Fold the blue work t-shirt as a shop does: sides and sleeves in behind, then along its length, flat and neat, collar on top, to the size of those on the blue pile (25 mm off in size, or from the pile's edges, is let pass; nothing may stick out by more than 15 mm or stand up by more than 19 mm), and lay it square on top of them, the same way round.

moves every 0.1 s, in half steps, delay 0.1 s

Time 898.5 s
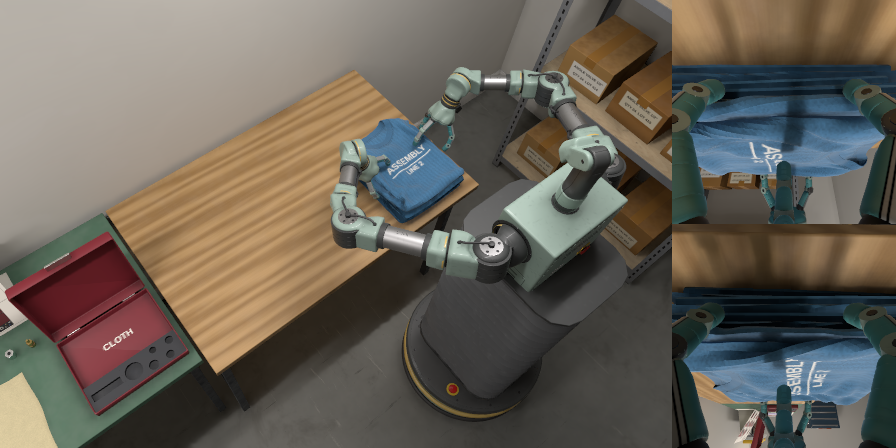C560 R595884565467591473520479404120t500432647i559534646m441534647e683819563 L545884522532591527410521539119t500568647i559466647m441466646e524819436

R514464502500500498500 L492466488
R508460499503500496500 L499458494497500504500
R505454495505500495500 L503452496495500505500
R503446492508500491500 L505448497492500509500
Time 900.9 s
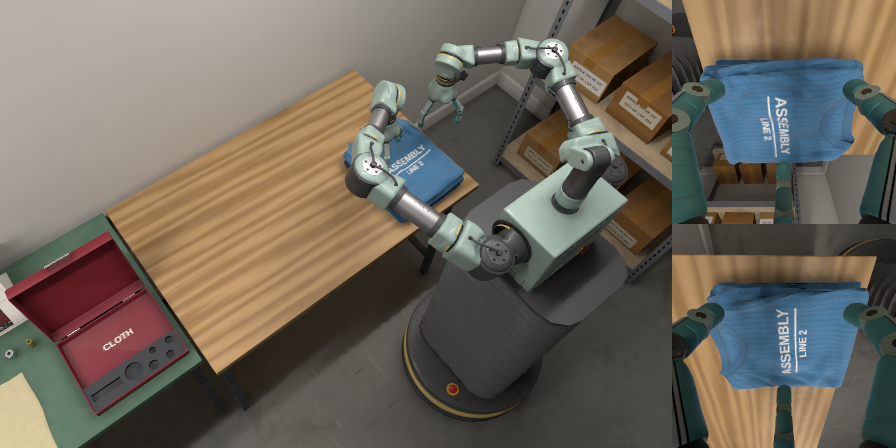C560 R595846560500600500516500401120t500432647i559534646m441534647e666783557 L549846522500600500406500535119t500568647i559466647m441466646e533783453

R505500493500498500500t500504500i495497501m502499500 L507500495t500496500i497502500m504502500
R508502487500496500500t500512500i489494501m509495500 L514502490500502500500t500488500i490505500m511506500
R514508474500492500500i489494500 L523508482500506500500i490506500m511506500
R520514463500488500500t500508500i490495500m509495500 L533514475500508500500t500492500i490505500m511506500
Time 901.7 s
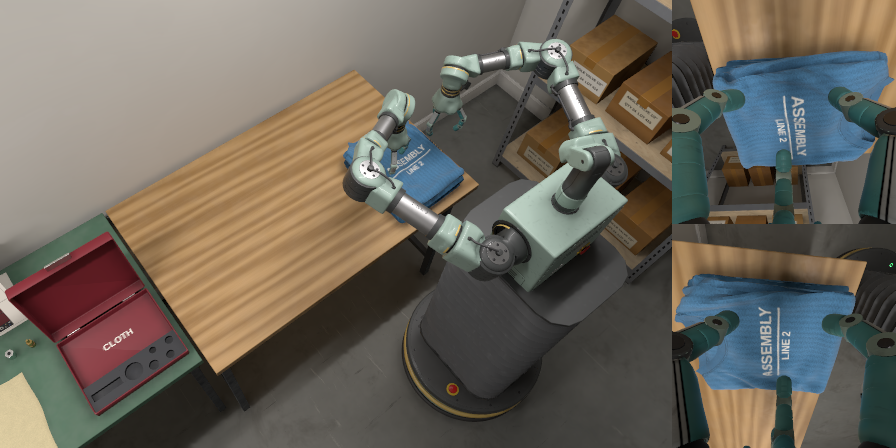C560 R599849553500600500524500403087t500445647i542524647m455526647e669784559 L555849517500600500409500541084t500554647i542476647m459476646e532785451

R530534444500482500500t500508500i496497500m510494500e509514506 L549536464500512500500t500491500i491505500m504503500
R527536448500484500500t500511500i495497500m505498500 L546536465500512498500t500488500i495503500m504503500
R526538452500484500500t500512500m505497500 L542536466500512498500t500488500i497502500m503502500
R524540455500486500500t500503499i494496498m506497498 L540538468500510500500t500494499i490506497m511506498
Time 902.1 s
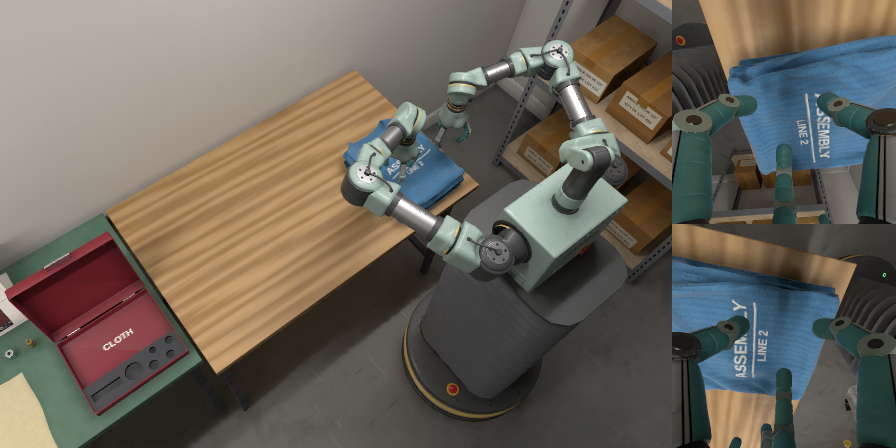C560 R604856543500600501535501406064t500457647i533519647m466520647e672787560 L564856511500600500412500548061t500541647i532482647m467481647e530788450

R521540459498486500500t500511497i482490494m519489494 L535540471500510500500t500498500i499501500m501501500
R518540463498488500500t500504499i496498499m504497499 L533540475500510500500t500499500i501499500
R516540466500490500500t500512498i490495497m510494497 L530540479500508500500
R515542470500490500500t500498502i509505503m491505503 L528542480500508500500
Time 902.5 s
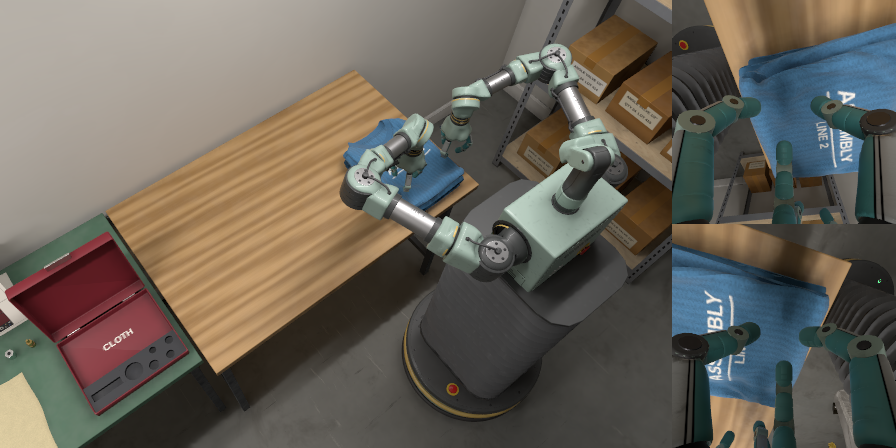C560 R608863536500600500542500409041t500467645i522513644m477513644e672791561 L570863506500600500415500553054t500537647i529483646m470483646e530792450

R513544474500490500500 L523544482500508500500t500499500
R512546476500492500500 L521546481500508500500
R510546479500494500500t500498500 L517548485500506500500
R509548483500494500500i502501500m499501500 L516548487500506500500
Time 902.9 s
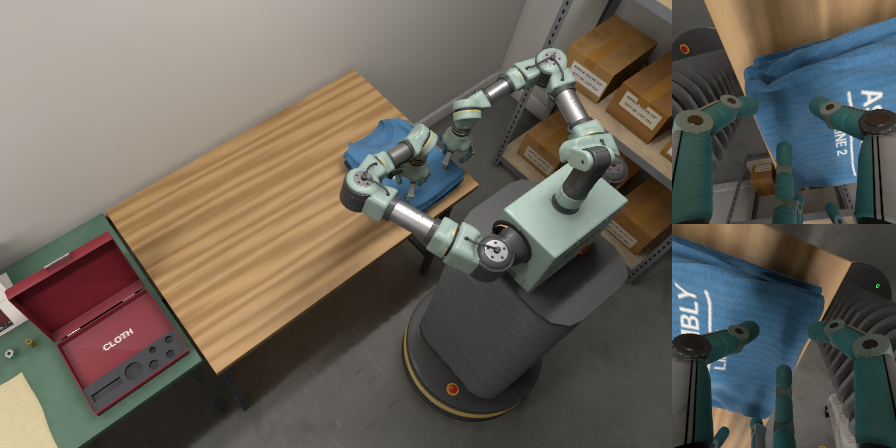C560 R610871532500600500547500412053t500465647i529517646m470517647e672795561 L574871504500600500418500557054t500536647i531482646m469483646e529797451

R506546489 L510546491
R505544493 L507544495
R503542496 L502542498
R502540498 L502542498
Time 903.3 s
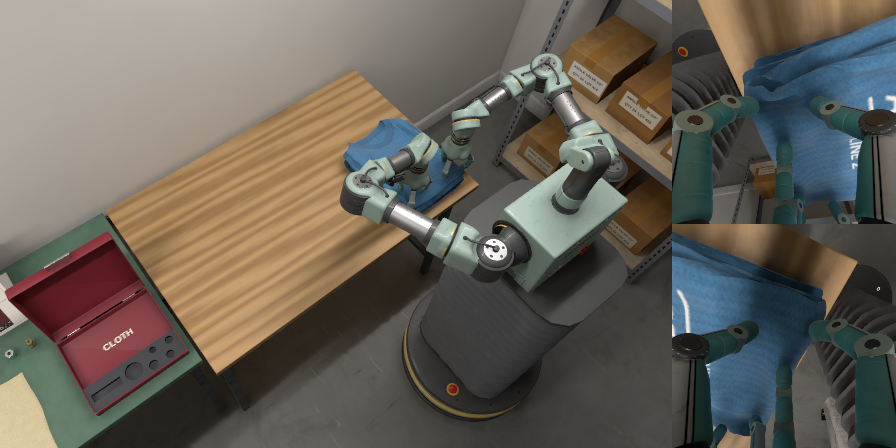C560 R610878530500600500549500413055t500465647i531518646m469518647e671801562 L575878503500600500419500559054t500535647i531482646m469483646e530802452

R502538498 L500536498
R502532498 L502532498
R500522498 L500520498
R500512498 L502514498m500499500
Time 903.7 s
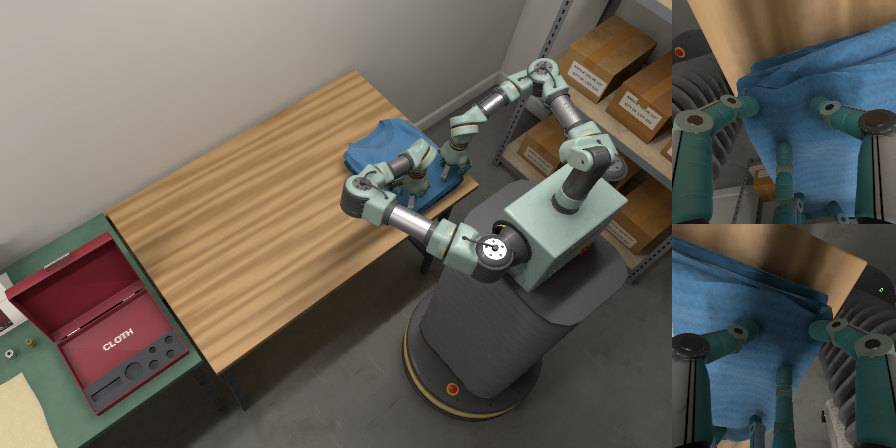C560 R611885530500600500549500413055t500464646i531518646m469518646e670805562 L575885503500600500419500559054t500535646i530482646m469483646e530807452

hold
R502508500
Rm499500501
Li500499501m499499501
hold
Ri500501501m498500502 Lt500501501
hold
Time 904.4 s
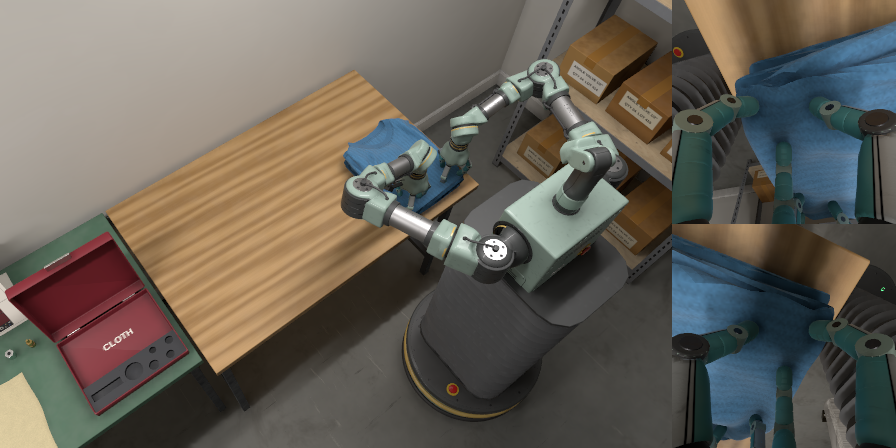C560 R610886530500600500549500413055t500464646i531518647m470518646e670806562 L575885503500600501419499558054t500535647i531483646m470482646e530808453

hold
R502502500 L500500498
R502494500 L500490498
R502482500 L501474496
R502468498t500500501m498500501 L501458496t500501500m499500501
R502456498 L500446498m499500501
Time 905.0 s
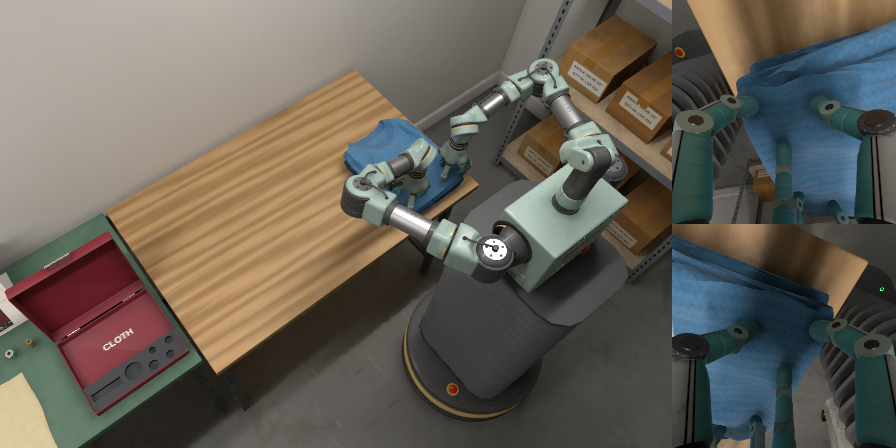C560 R610884530500600500549500413055t500465646i531518647m469518647e670806562 L575884503500600500419500559055t500536647i531482647m469482647e530807453

R503448496 L497444504500498500500m500501500
R503446496t500500499i500499499m500500499 L488450512500492500500
R502450498t500500499m501500499 L478458521500486500500t500499500m501500499
R500458498 L476468524500486500500
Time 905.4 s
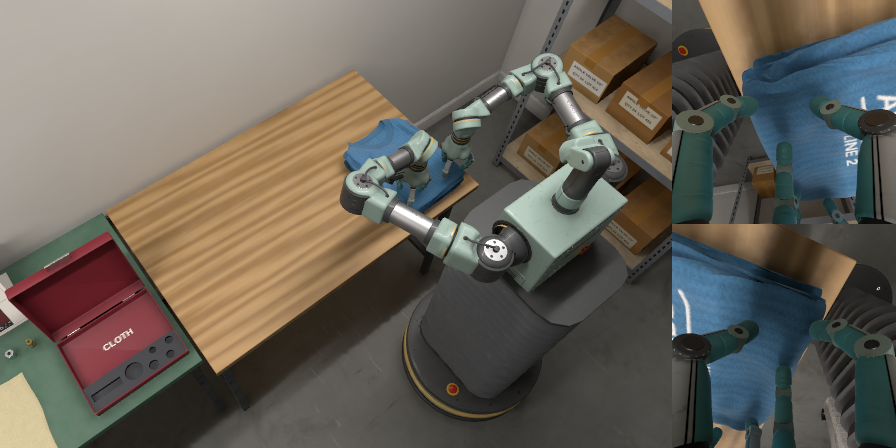C560 R611876530500600500549500413055t500465647i531518647m468518647e671801562 L574875504500600500418500557056t500536647i531482647m469482647e529801452

R500470500 L478478521500488500500
L488488512
L495494505
hold
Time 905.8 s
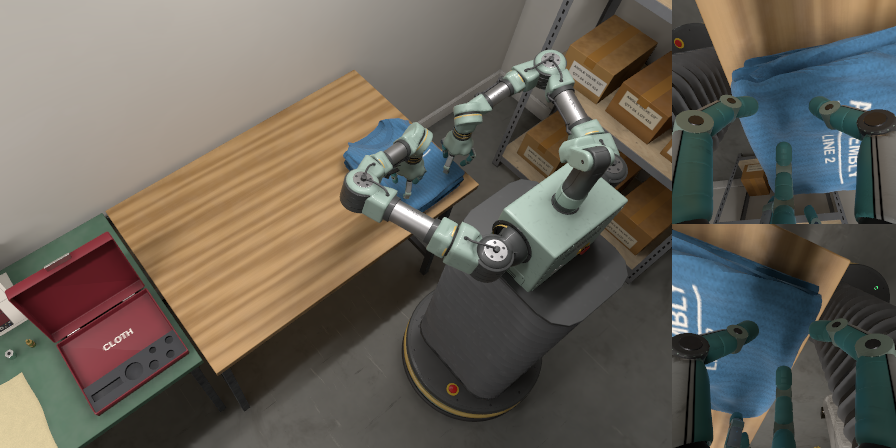C560 R610872530500600500549500413055t500464646i531517646m469518647e671797562 L570872507500600500414500551055t500535647i531482647m469482647e530799452

hold
R502496500500502500500t500495500i504503500m496502500 L488498512500496500500
R501494504t500487500i511507500m489507500 L473500528500492500500
R500490512500506500500t500480500i518511500m482511500 L455506549500484500500i500501500
R499488520500508500500t500476500i522513500m478513500 L447512560500480500500
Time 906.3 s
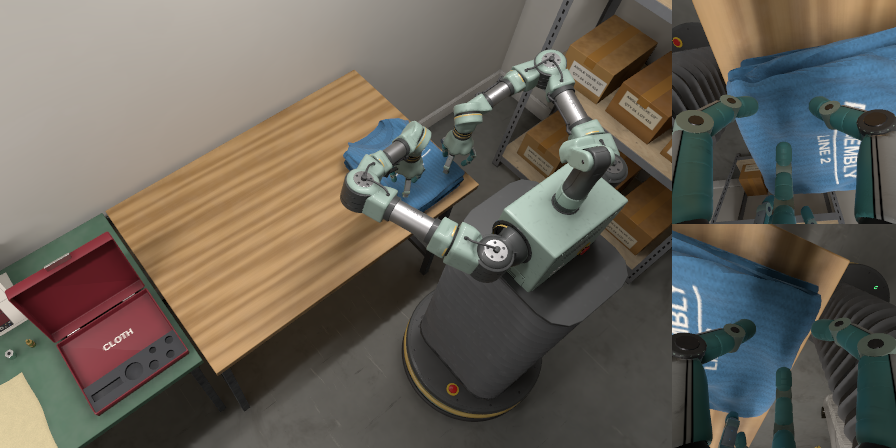C560 R611872531500600500548500412064t500459646i534520646m465520647e672797562 L569872509500600500413500550055t500535647i531482647m469482647e530799452

R497484528500510500500t500481500i518510500m482510500 L449520562500480500500
R496482536500512500500 L455528551502484500500
R495478544500516500500 L472542532
R493476552500518500500 L487552514
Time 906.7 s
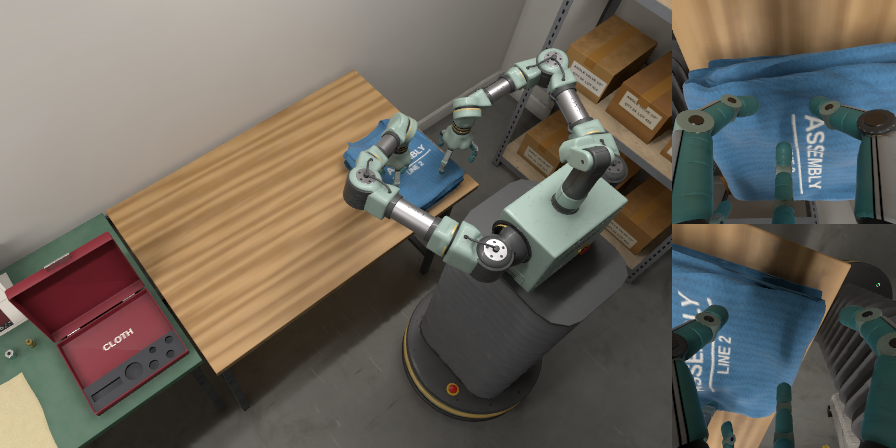C560 R610870535500600500544500410115t500434647i556533647m443533647e673796562 L560875519500600500408500540055t500535647i531482647m469482647e532801456

R489476555502518500500 L497550504
R485480556502518500500 L500542498
R479486553502516500500 L500528498
R477492553500516500500 L500520498
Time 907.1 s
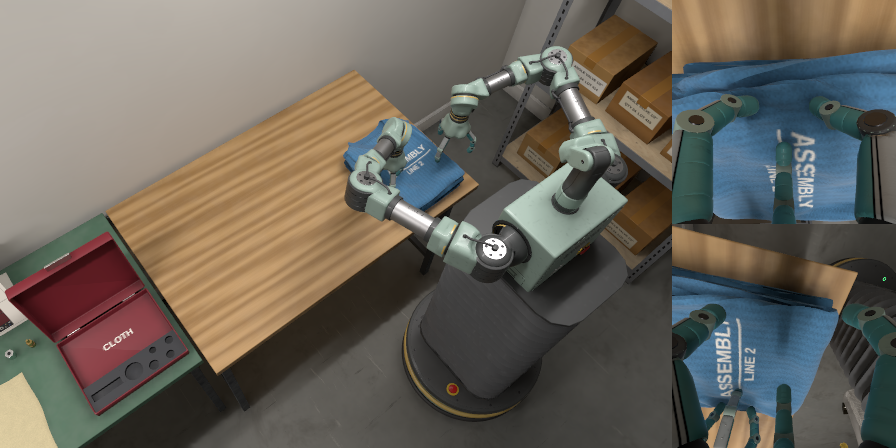C560 R608866544500600500535500406117t500433647i558533647m442533647e675794562 L558883521500600500408500539055t500535647i531483647m469482647e533807457

R473496552500514502500 Li500499500
R471498554497514504500
R469500554497512506500 L503498496t500501500i500499500
R468500556497512506500 L503488496
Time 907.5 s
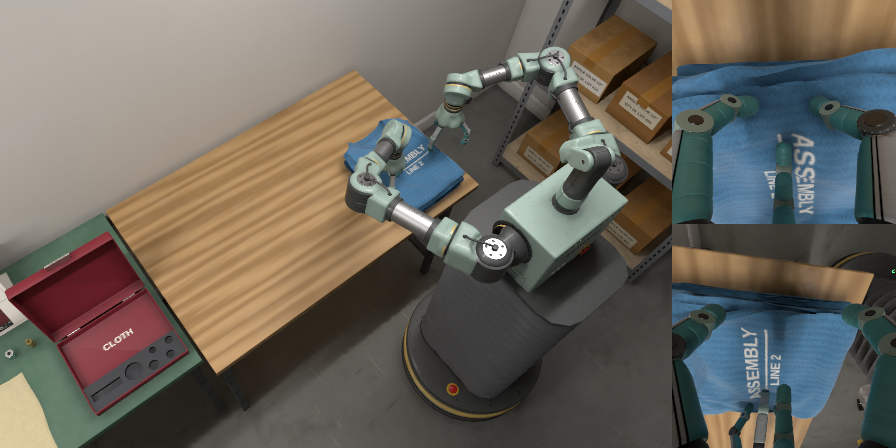C560 R604866553500600500526500404118t500433647i558533647m442533647e673794562 L558885521500600501408500539054t500535647i531483647m469482646e533808457

R467500553497510506500 L503472496
R467500551495510507500 L500454498
R470500546495508507500 L493442507500498500500i500499500
R473502540495508507500 L485442520
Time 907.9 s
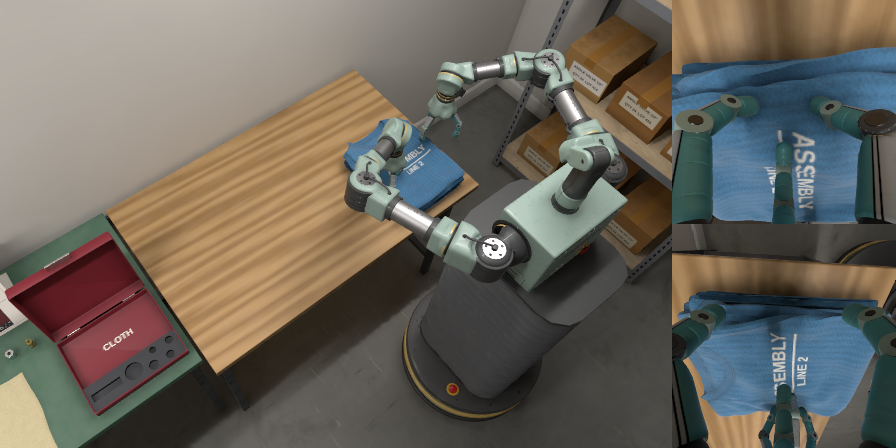C560 R598866562497600497520498402118t500433647i558533647m442533647e670796561 L558882521500600500408500539055t500536647i531482647m469482646e532806457

R478502533 L469452537
R482502525497504506500 L455468553500498500500
R487502518 L444484566500496500500
R492500511 L440498567500494500500
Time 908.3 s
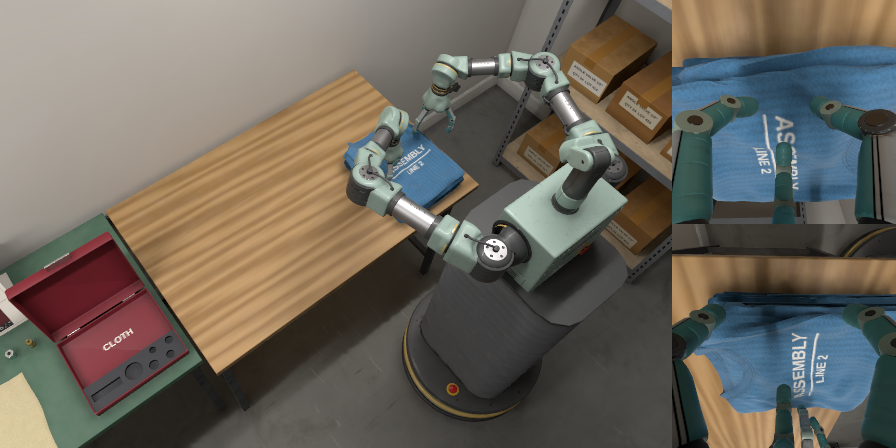C560 R593867569493600494517495402118t500433647i558533647m442533647e667798560 L554874526500600500407500538055t500536647i531482647m469482646e534801459

L452512557
L465522541
L482538523
R501496496 L490548509
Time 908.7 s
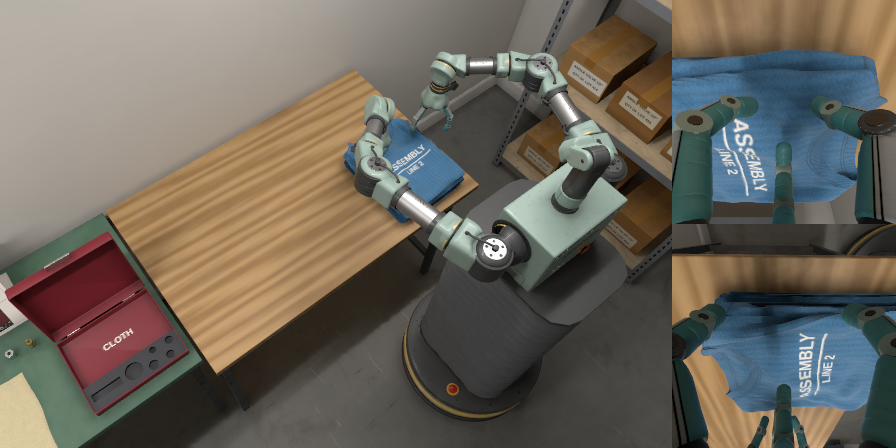C560 R592867570492599494516495401118t500433647i558533647m442533647e666799560 L545876536501600500407501535055t500536647i531482647m469482646e540803467

L498550500
R500498498 L500542498
L502530498
L502520498
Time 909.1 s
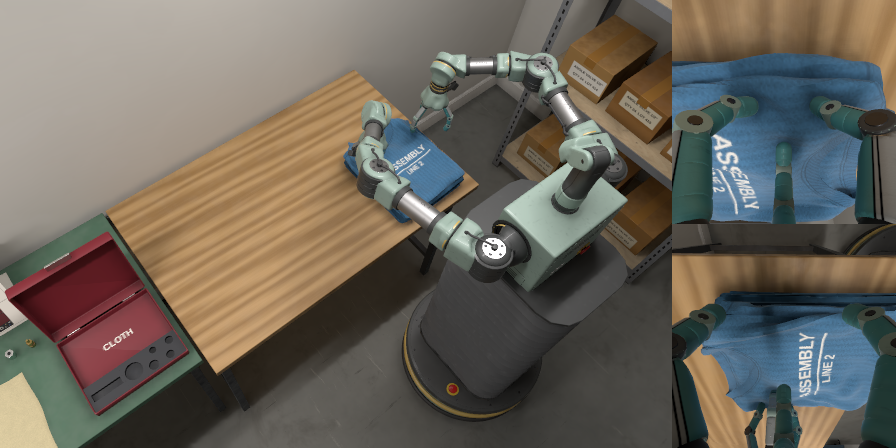C560 R592867570492600494516495401118t500433647i558533647m442533647e666799560 L544883538500600500407500536055t500536647i531482647m469482646e541809468

hold
L501506496i500500501
L501498496
L501488496t500499500
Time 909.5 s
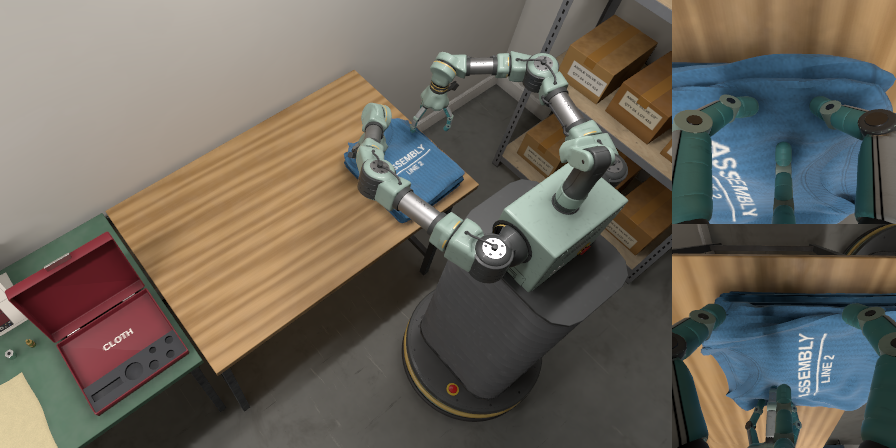C560 R592867570492600494516495401118t500433647i558533647m442533647e666799560 L544885538500600500406500535055t500536647i531482646m470482646e542810469

L501470496m499501501
L501454496
L501438492
L498432488
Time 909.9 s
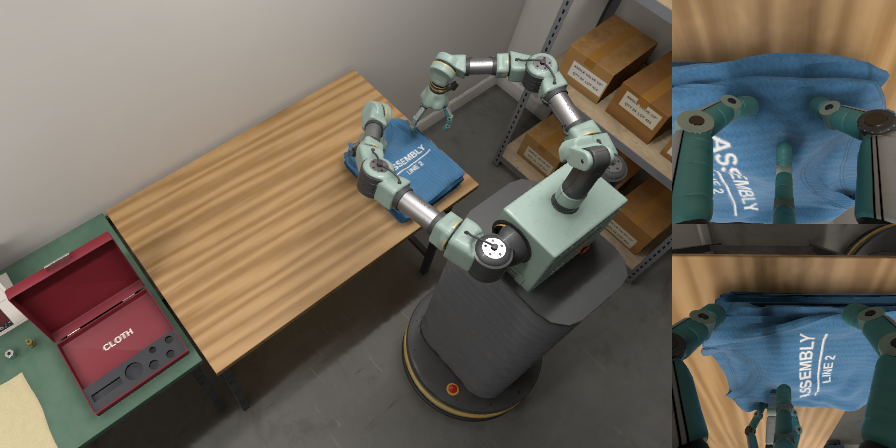C560 R592867570492600494516495401118t500433647i558533647m442533647e666799560 L544882538500600500407500536055t500535647i531482647m469482647e541808468

L495434481503500496500t500501500
L492440476508500491500
L490452476510500488500
L489464478511500486500
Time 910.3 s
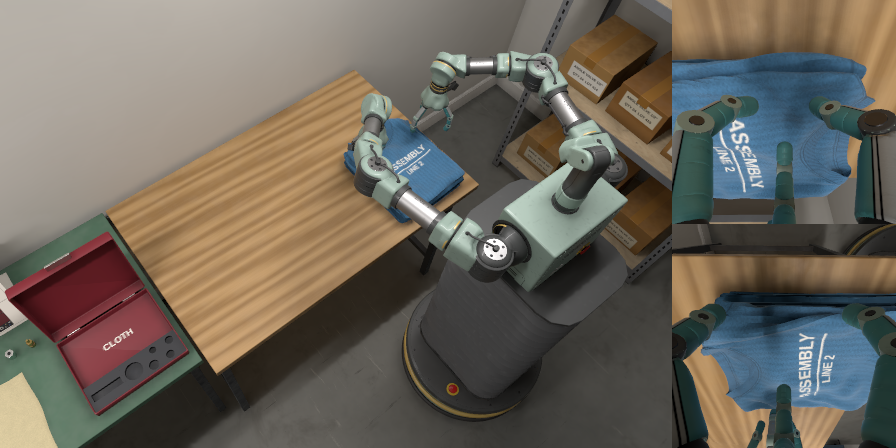C560 R592867570492599494516495401118t500433647i558533647m442533647e666799560 L543872536502600502407501535055t500536647i531482647m469483647e538801465

L492478485
hold
hold
hold
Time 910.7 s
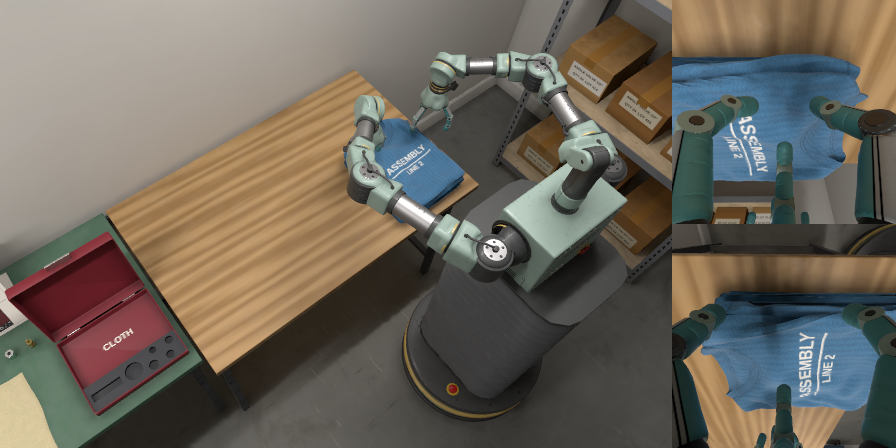C560 R592867570492600494516495401118t500433647i558533647m442533647e666799560 L541867534508599506407505536055t500536647i531482647m469483647e534800459

R502500500498500502500t500505500i496498500m503499500 L499500496502500498500t500503500i503499500m497498500
R502502502497500504500t500513500i490494500m509495500 L495502495505500497500t500512500i510494500m490493500
R501508508495500505500i490494500m509495500 L486508489507500493500i511494500
R500514514495500507500i490494500m509495500 L480514488508500489500i508496499m493495499
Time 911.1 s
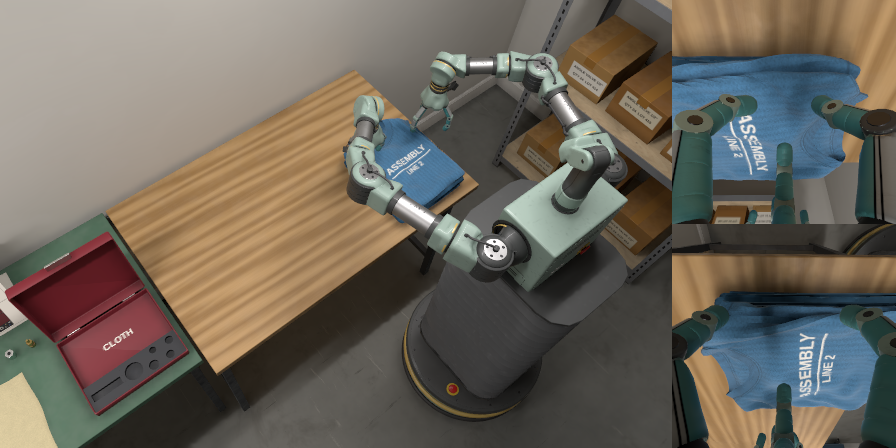C560 R592868571492599493516494401109t500439647i554531647m445532647e666800560 L541868533509599507407505536063t500540647i534480647m466481647e534800458

R500520522492500511500t500503500i496497500m509494500 L472520485511500486500
R500526526492500513500t500503500i496497500m504498500 L466524484515500482500
R502528527489500514500t500505500i496498500m504498500 L466526482517500481500
R500528524489500514500t500498500i495497500m504498499 L466528482518500479500
